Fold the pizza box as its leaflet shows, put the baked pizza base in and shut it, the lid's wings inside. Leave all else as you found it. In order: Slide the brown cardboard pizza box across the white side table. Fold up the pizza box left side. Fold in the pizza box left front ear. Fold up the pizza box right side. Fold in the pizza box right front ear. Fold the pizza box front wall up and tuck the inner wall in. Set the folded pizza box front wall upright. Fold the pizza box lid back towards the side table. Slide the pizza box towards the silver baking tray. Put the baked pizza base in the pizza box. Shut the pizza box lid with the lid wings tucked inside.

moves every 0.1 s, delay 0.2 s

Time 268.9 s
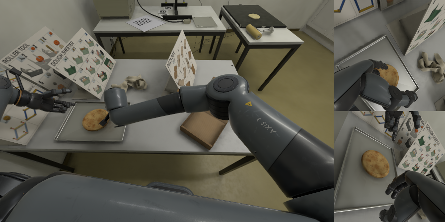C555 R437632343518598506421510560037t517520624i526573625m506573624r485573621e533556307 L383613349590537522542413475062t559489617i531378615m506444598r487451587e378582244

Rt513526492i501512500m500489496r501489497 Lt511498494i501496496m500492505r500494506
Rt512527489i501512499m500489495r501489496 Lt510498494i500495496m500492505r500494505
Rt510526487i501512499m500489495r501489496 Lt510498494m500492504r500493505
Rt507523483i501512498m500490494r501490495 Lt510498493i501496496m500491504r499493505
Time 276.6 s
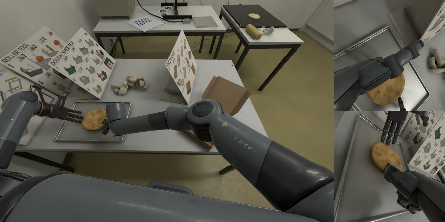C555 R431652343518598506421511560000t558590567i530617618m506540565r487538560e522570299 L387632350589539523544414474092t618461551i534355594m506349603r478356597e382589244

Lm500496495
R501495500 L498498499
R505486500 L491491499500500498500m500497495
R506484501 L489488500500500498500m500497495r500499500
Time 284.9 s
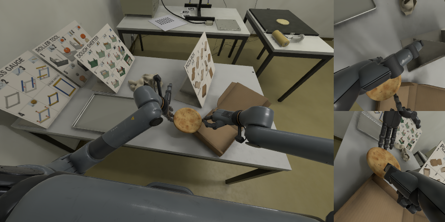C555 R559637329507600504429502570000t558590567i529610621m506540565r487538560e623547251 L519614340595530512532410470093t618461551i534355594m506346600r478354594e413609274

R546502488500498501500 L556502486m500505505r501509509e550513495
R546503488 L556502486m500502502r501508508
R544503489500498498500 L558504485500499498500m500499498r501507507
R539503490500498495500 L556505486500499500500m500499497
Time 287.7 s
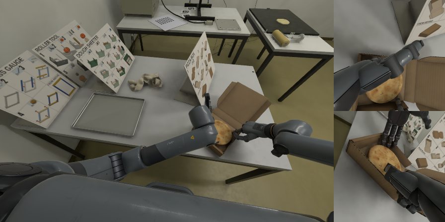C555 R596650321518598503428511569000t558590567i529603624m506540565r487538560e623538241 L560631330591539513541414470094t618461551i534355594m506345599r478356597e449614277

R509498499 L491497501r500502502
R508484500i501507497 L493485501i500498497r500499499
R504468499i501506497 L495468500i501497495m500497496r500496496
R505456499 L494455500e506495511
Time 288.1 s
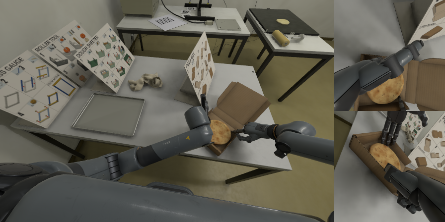C555 R599650320518598504428510568000t558590567i530615619m506540565r487538560e623537241 L556630331592537513540413470093t618461551i534355594m506346601r478359600e446614277

R509452499 L491451501r500498498e506494514
R507464499 L492464502i500498498m500499498e505495511
R503485500 L497485501i500499499
hold
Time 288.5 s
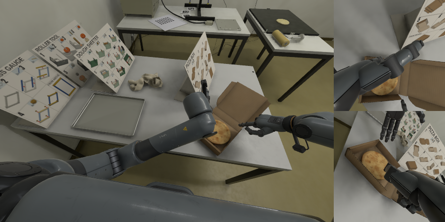C555 R603631320518598505428510569000t558590567i531620617m506540565r487538560e622528233 L554611331592537513539413470095t618461551i534354593m506344598r478355597e448613281

Li500502503m500497496
hold
Lt499504506i499504505m500498497
Lt490521530i498513514m500506507r500504504
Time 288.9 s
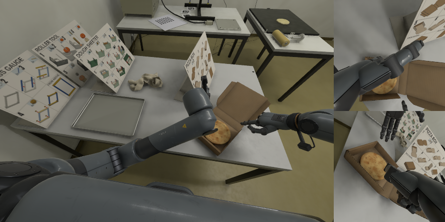C555 R603630320518598504428510568000t558590567i531620616m506540565r487538560e621526231 L553610331592537513539413470094t618461551i534354593m506345600r478355597e448612282

Lt470536551i497526523m500520518r501511511
Lt442541558i496533524m500539522r503524518
Lt414533544m500540517r503530519
Lt425518522i498516508r503525513
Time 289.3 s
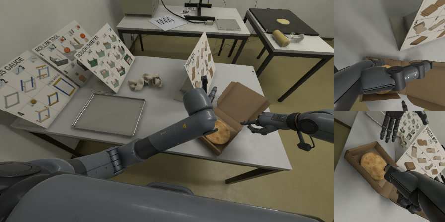C555 R603629320518598504428511568000t558590567i531620616m506540565r487538560e621526232 L553610331592537513539413470096t602488590i531372612m506357612r479362604e448612282

Lt453507506m500512502r501515506
Lr501507502
Rt503498502i499494503m500498506r500498505 Lt496498501i500502501m500502500r500504501
R503494504499503500500t512485515i498480508m500510542r500507541 L497503499505506504500t499492502i499506502m500507500r501508501
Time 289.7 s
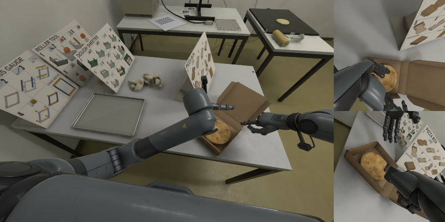C555 R603629320518598504428511568000t558590567i531620616m506540565r487538560e621526232 L553610331592537513539413470096t519513622i529394623m506392625r482391620e448612282

R507486510499507501500t510468533i497475508m500537559r498540561 L495506499511515508500t500488502i499511501m500512500r501512501
R510481514499510501500t492451546i498475505 L493508500515521509500t500487501i499511501m500512500r501512500
R510481515498511501500t458443543i498484501 L493509500515522510500i499510499m500512500r501511500
R510481515498511501500t448455527i499488500r499512503 L494510498515522510500i499509499m500512500r501511500
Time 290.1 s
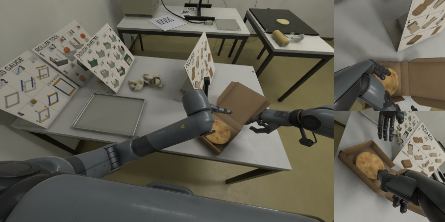C555 R605626322517598502433511573000t570571588i528599624m506557615r487553611e621526232 L552612331590543504540420455086t517505624i528403626m506402625r483402621e445611284

R510482513499510501500i499489500 L494509498515522510500i499511500m500512500r501512500e481488518
R511481514499510501500t481486502i499489500 L494509498516522510500t499498498i499512500m500512500r501512500e482486519
R510481514499511502500t495494500i500495500 L494509499516521510500t499492499i499512500m500512500r501512500e484486517
R510482514498511502500t499496500i500496500 L494509499515521510500t500489500i499506500m500505500r500505500
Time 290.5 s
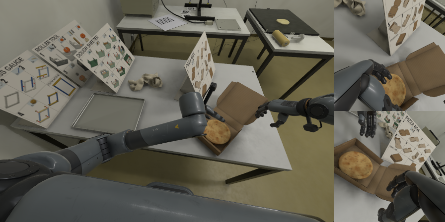C555 R609618328516599497445512583044t519519623i527582625m506577625r485577621e621525232 L548616329581558487531440426065t517497624i527415625m506416625r484416621e437607291

R511482515498510501500t500498500i500499500 L494509498515522510500t500489500i500505500m500505500r500505500
R511483516499511501500t500503500i500496500m500499500 L495509497515522510500t500494500i500501500m500501500
R512484517499512501500t500503500i500499500m500499500 L495509497515522510500t500494499i500506499m500504499
R512487517498513501500t500505500i500498500 L495509497515522510500t500499500i500502500m500501500
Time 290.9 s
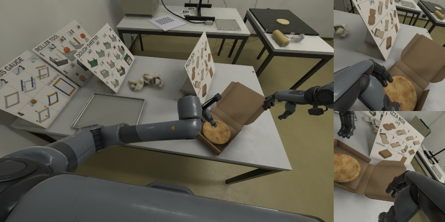C555 R614610335512599492459513590046t517514624i526577625m506577625r485577621e621525234 L545621328565573478511463408044t517486624i526425625m506425625r485425621e431601298

R513491517498513501500t500501500i500501500m500501500 L495509497515521510500t500499500i500501500e492483514
R513494518499513502500m500501500 L495509497516521510500t501490499i500504500m500503500
R513496518499513502500e499501517 L495509497516522510500t500497500i500499500m500501500
R513498518498514501500 L495509496515522510500m500499500
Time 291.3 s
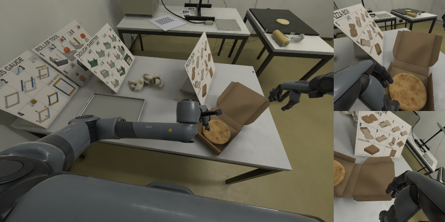C555 R619605342508599487477514596041t517518624i526576625m506576625r485577621e622526239 L542626327545587479484485402040t517483623i526427625m506426625r485426621e427595304

R513498519498514501500 L495509496515522510500m500498500
R514500518498514501500 L494510496515522510500
R514500518499513501500 L495510495515521510500e497484510
R514500517499513501500 L495510495515521510500
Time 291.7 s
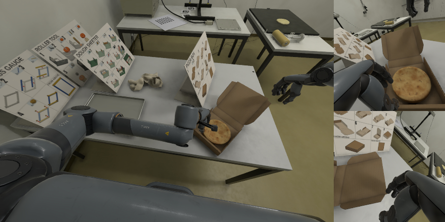C555 R625604350502599483497517598043t517517624i526576625m506577625r485577621e621527246 L539630326525596489453503412037t517480623i526427625m506426625r485426621e424588309

R514500518498513502500 L495510495515522510500
R509500513499509501500 L496507497510515507500
R503499505500504500500 L498503499504506503500
R501499500
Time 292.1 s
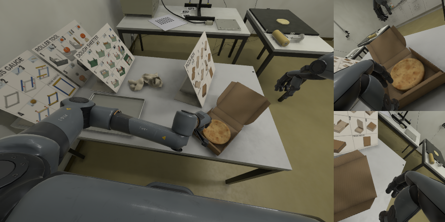C555 R630604357496598480515520597043t517517624i526576625m506577625r485577621e620529255 L536635325510599506427511433037t517480623i526426625m506426625r485426621e423582313

hold
Lt500499500i500501500m500501500r500502500
R500509500 L500505500i500500501m500501500r500504500
R500521501 L500512499500499500500t500491499i500504500m500502500
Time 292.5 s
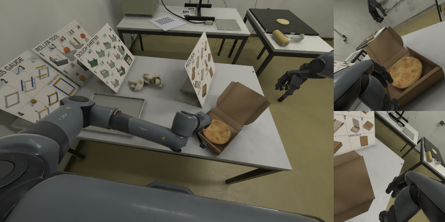C555 R631604358495598481517520597043t517517624i526576625m506577625r485577621e620530257 L536635325509599508425512435037t517480623i526427625m506426625r485426621e423581313

R500528502500499500500 L500517498t500497500i500503500m500503500
R500529502 L501518497500499500500t500494499i500505499
R500520501 L500520498t500502501i500501500m500501500e503507495
R499509500 L500522499t500498500i500502500m500501500e502507495
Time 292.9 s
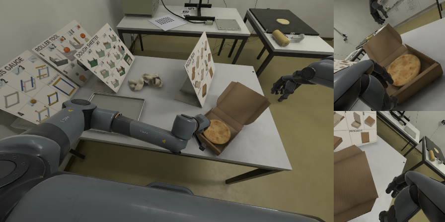C555 R631613359496598480516520597043t517517624i526576625m506577625r485577621e620532258 L536640324508599508426511434029t517475623i526430625m506429624r485430621e424584312

L499516499t501492498i500505499m500503499e501506496
L499508499t500501500i500500501m500501500
Li500499500
L500499500
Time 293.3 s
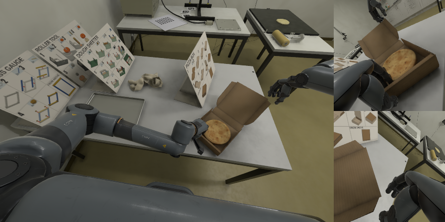C555 R631617359496598481516520597043t517517624i526576625m506577625r485577621e620534260 L536648324508599508426511434022t517471622i525433624m506431624r485430621e425587310

hold
Li500499500
hold
R500499500 L500500500
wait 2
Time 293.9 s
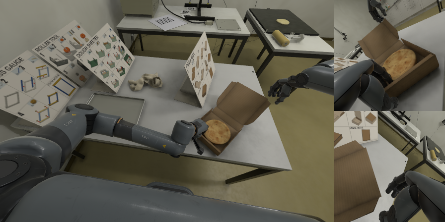C555 R631617359496598481516520597043t517517624i526576625m506577625r485577621e620534260 L536648324508599508426511434028t517476623i526431625m506431624r485430621e425587310

Lt500499500i500501500m500501500r500502500
Lt500495500i500505500m500505500r500505500
Lr500506500
Li500505500m500505500r500506500
Lt500496500i500505500m500505500r501506500
Lt500496500i500505500m500505500r501506500
Lt500496500i500505500m500505500r501506500
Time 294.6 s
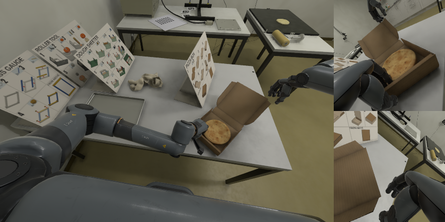C555 R631617359496598481516520597043t517517624i526576625m506577625r485577621e620534260 L536648324508599508426511434019t517471623i525435625m506436624r486436621e425587310

Lt500496500i500505500m500505500r500500499
Lt500496500i500505500m500505500
Lt500496500i499505500m500505500
Lt500494498i500504498m500502499r500500501
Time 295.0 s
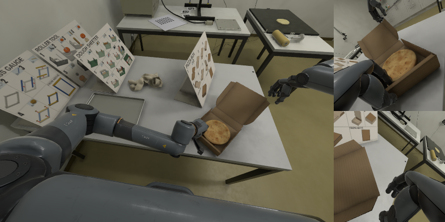C555 R631617359496598481516520597043t517517624i526576625m506577625r485577621e620534260 L536648324508599508426511434009t517467623i525441625m506441625r486442621e425587310

Lt502483494i499509496m500504497r500501500
R499500500 Lt503474489i499514494m500507496r500503499
R496506499 Lt503473488i499515493m500508496r500504498
R493515498 Li499516493m500509496r500503499
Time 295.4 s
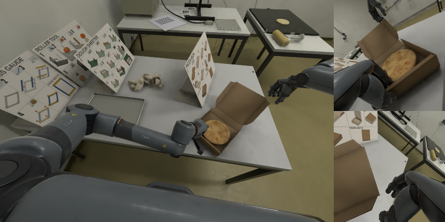C555 R631617359496598481516520597043t517517624i526576625m506577625r485577621e620534260 L536648324508599508426511434005t517465623i524443624m506443624r486440621e425587310

R490518495 Lt504475489
R487515491
R490509491
R496503495
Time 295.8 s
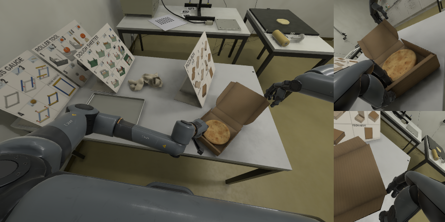C555 R627622357496598481516520597043t517517624i526576625m506577625r485577621e620536260 L536648324508599508426511434004t516464623i524444624m506443624r486442620e425587309

hold
hold
R487490489504497499500
R474479478508495499500
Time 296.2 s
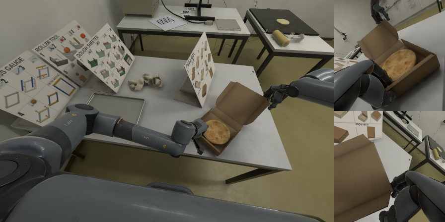C555 R625624356496598481516520597043t517517624i526576625m506577625r485577621e620536258 L536648324508599508426511434004t516464623i524444624m506443624r486442620e425587310

R471476474509494499500
R474480476509494499500
R475486478509494500500
R475490478509494500500
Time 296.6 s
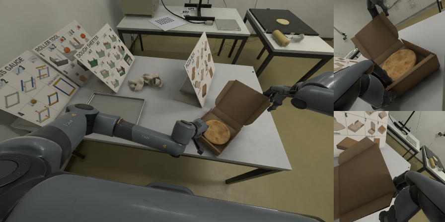C555 R616616348499600492509508599043t517517624i526577625m506577625r485577621e622531247 L536648324508599508426511434004t516464623i524444624m506443624r486442620e425587310

R474493476509493500500
R474495475510494500500
R474498476509494501500
R474501476508495501500
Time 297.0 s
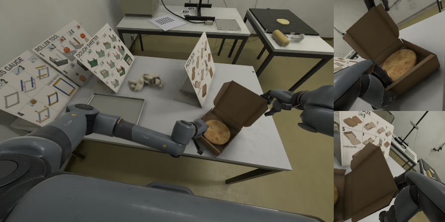C555 R605611338500600506500494600043t517517624i526577625m506577625r485577621e622526233 L536648324508599507426511434004t516464623i524444624m506443624r486442620e425587310

R475502476508496501500
R476503475508496501500
R477506475507496501500
R477509475507496501500i500499500
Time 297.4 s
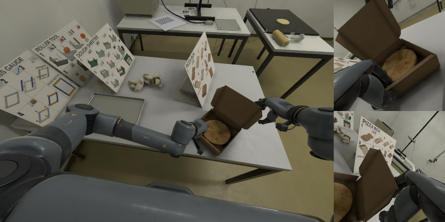C555 R594611328499598519493481598043t517517624i526577625m506577625r485577621e619522223 L536648324508599507426511434004t516464623i524444624m506443624r486442620e425587310

R477511476507497502500e499506489
R476514477507497502500e500507493
R482511485505497501500
R492506493
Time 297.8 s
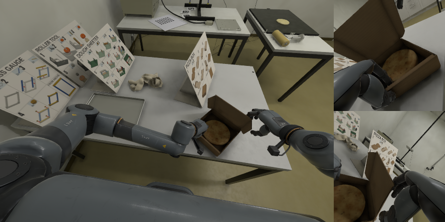C555 R583615318497595530489470595043t517517624i526577625m506577625r485577621e618523217 L536649324508599508426511434004t516464623i524444624m506443624r486442620e425587310

R499501499
hold
R500500500i500499499
Lt505477491i499514494r500503499
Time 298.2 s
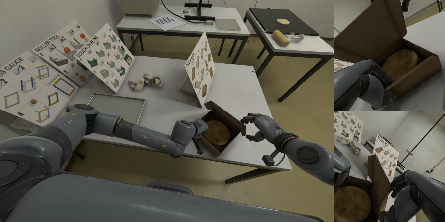C555 R580617315496594533487467594043t517517624i526576625m506577625r485577621e618524217 L536648324508599508426511434004t516464623i524444624m506443624r486441620e425587310

Lt502489497i499506498m500504499r500501500
Lt500501500i500499500m500499500r500499500
hold
Ri500500501 Lt500501500i500498500m500498500r500498500
Lt500501500i500498500m500498500r500497500
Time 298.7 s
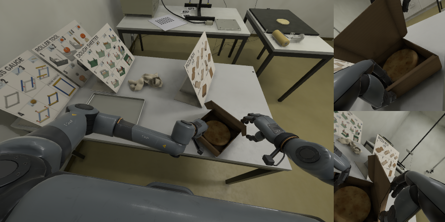C555 R580617315496594533487467594042t517517624i526576624m506577625r485577621e618524217 L536648324508599508426511434007t516466623i524443625m506442625r486441621e425587310

Lt500503500i500496500m500496500r500496500
Lt501510500i501490500m500490500r499491500
Lt501515500i501485500m500488500r499490500
Lt501513500i501486500m500487500r499487500
Lt500508500m500491500
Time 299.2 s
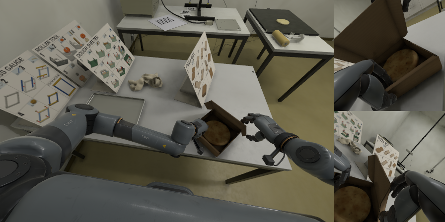C555 R580617315496594533487467594043t517517624i526576625m506577625r485577621e618524217 L536648324508599508426511434016t516470623i525438624m506437625r486436620e425587310

Ri500501500
hold
hold
hold
